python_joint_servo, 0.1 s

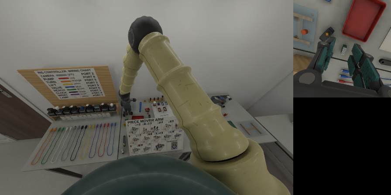R joints 120 -19 19 93 -16 -27 130, 698 113 116, -1 0 -100, -100 -1 1, 40. Torso joints 783. Base. Head -5 45. Camera 131 -7 854, 70 -6 -71, -9 -100 0
arm.servo_j([2.092, -0.339, 0.330, 1.625, -0.282, -0.464, 2.267])
arm.gripper.move(0.040)
torso.move(0.783)
base.move(0.000, 0.000, 0.000)
head.move(-0.089, 0.786)

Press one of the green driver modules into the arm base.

arm.servo_j([2.053, -0.345, 0.372, 1.610, -0.404, -0.462, 2.407])
arm.gripper.move(0.036)
